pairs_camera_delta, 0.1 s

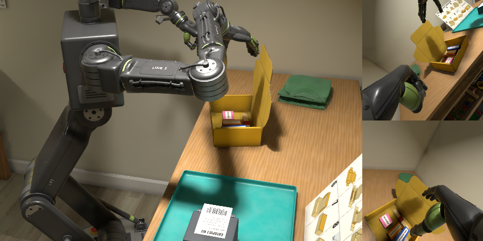R 186 -217 1536, 12 74 66, 91 -35 23, 89, tips 15 -5 124, 21 99 125, 4 99 126, -13 100 122, -28 99 105. L 71 -273 1873, 23 90 36, -80 -3 60, 0, tips 21 -44 81, 18 -48 125, 6 -43 74, -10 -40 67, -22 -38 60. Base. Camera 1732, -2 -86 -50

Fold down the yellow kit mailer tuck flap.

R: position x=+0 y=+0 z=+0 thumb thumb_x=+17 thumb_y=+7 thumb_z=+2 index index_x=+1 index_y=+8 index_z=-3 middle middle_x=+0 middle_y=+4 middle_z=+0 ring ring_x=+0 ring_y=+0 ring_z=+0 little little_x=+0 little_y=+0 little_z=+0 | L: position x=+0 y=+0 z=+0 rotation rx=+0.1 ry=+0.0 rz=+0.0 thumb thumb_x=+0 thumb_y=+0 thumb_z=+0 index index_x=+0 index_y=+0 index_z=+0 middle middle_x=+0 middle_y=+0 middle_z=+0 ring ring_x=+0 ring_y=+0 ring_z=+0 little little_x=+0 little_y=+0 little_z=+0
